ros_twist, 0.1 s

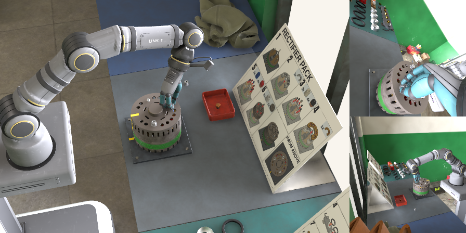R 497 8 130, 0 0 -100, -78 -63 0, 4, tips 13 31 104, 20 48 105, 5 48 105. Base. Camera 315 -1001 1279, 12 64 -76, 98 -21 -2

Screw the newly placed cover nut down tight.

twist: {linear: {x: 0.000, y: 0.000, z: 0.000}, angular: {x: 0.00, y: 0.00, z: 0.00}}
gripper: {position: 0.020}
thumb: {thumb_x: -0.005, thumb_y: -0.020, thumb_z: 0.000}
index: {index_x: 0.000, index_y: 0.012, index_z: 0.000}
middle: {middle_x: 0.000, middle_y: 0.015, middle_z: 0.000}
cmd_vel: {linear: {x: 0.000, y: 0.000}, angular: {z: 0.00}}
